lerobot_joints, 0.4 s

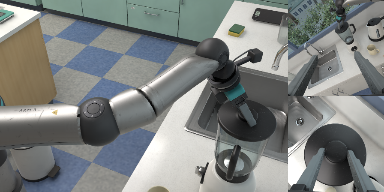R joints 93 28 -78 47 -110 73 25, 666 -245 382, 51 -5 -86, -10 -99 0, 50. L joints 39 113 8 130 -43 47 -28, 310 156 632, 67 -60 -44, -74 -51 -44, 80. Torso joints 475. Camera 230 -711 942, 25 72 -65, 94 -34 -1
{"right_j1.pos": 93.1, "right_j2.pos": 27.7, "right_j3.pos": -78.0, "right_j4.pos": 46.6, "right_j5.pos": -110.1, "right_j6.pos": 73.2, "right_j7.pos": 24.7, "right_grip.pos": 63, "left_j1.pos": 39.1, "left_j2.pos": 113.4, "left_j3.pos": 8.1, "left_j4.pos": 130.3, "left_j5.pos": -42.5, "left_j6.pos": 46.7, "left_j7.pos": -27.6, "left_grip.pos": 100, "t1.pos": 474.6}

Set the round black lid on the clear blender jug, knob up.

{"right_j1.pos": 93.0, "right_j2.pos": 27.9, "right_j3.pos": -78.0, "right_j4.pos": 46.9, "right_j5.pos": -110.2, "right_j6.pos": 73.1, "right_j7.pos": 25.0, "right_grip.pos": 88, "left_j1.pos": 39.0, "left_j2.pos": 113.4, "left_j3.pos": 8.2, "left_j4.pos": 130.3, "left_j5.pos": -42.5, "left_j6.pos": 46.7, "left_j7.pos": -27.6, "left_grip.pos": 100, "t1.pos": 474.5}
